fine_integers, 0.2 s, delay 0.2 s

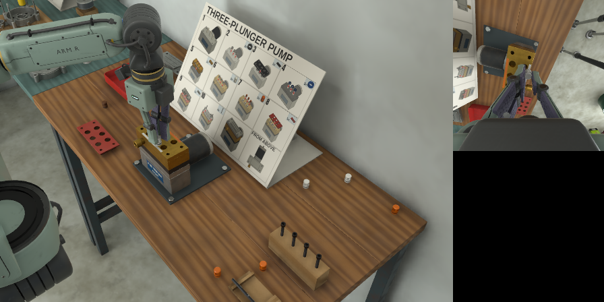R 555 211 168, -1 0 -100, -94 -34 1, 11. Base. Camera 258 -492 826, 41 60 -69, 82 -57 -1
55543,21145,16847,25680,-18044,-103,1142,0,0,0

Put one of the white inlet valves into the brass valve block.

56499,20991,16370,25707,-18063,-63,750,-5,9,5
